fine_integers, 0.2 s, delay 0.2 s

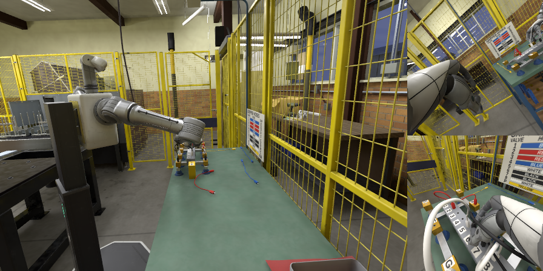R 596 -154 970, 3 56 -83, 100 -8 -2, 2, tips 18 38 122, 19 63 124, 7 48 68, -11 47 60. L 579 474 1112, 37 -31 -88, -67 56 -48, 13, tips 16 -30 122, 18 -71 123, 7 -47 81, -11 -44 72. Base. Camera -261 -1248 1369, 65 73 -22, 74 -67 -4
59568,-15357,97047,-19662,-17975,-5769,194,1755,3760,12201,1902,6315,12382,702,4833,6790,-1067,4689,6019,57912,47393,111192,-12054,25880,-6621,1294,1629,-2997,12222,1797,-7132,12349,669,-4690,8073,-1103,-4354,7175,0,0,0

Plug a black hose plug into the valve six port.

59515,-15695,95997,-18618,-18916,-6317,0,1855,4560,12001,1998,5711,12079,700,4785,6836,-1066,4615,6054,57910,47362,111208,-12060,25891,-6599,1242,1597,-3003,12223,1776,-7101,12366,665,-4694,8099,-1103,-4285,7120,-5,-2,2
